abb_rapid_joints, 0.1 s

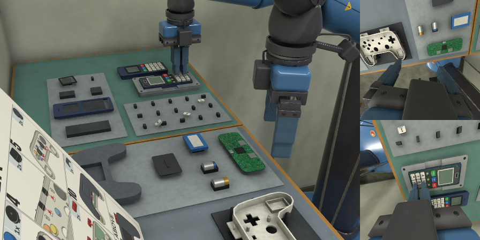R joints 17 -12 115 0 -103 -85, 346 -299 36, 0 0 -100, 93 -38 0, 9. L joints -14 13 100 0 -113 -31, 494 116 110, 0 0 -100, -71 -71 0, 94. Torso joints 777. Camera 959 420 448, -56 -65 -51, -76 65 1
T_ROB_R: MoveAbsJ [17.1,-11.9,114.6,-0.3,-102.8,-85.1], vmax, fine, tool0;
T_ROB_R: g_MoveTo 9.2;
T_ROB_L: MoveAbsJ [-13.5,13.4,99.6,0.0,-113.2,-31.4], vmax, fine, tool0;
T_ROB_L: g_MoveTo 94.0;
Set_torso [776.8];

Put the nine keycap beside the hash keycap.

T_ROB_R: MoveAbsJ [17.1,-11.9,114.5,-0.3,-102.7,-85.1], vmax, fine, tool0;
T_ROB_R: g_MoveTo 7.4;
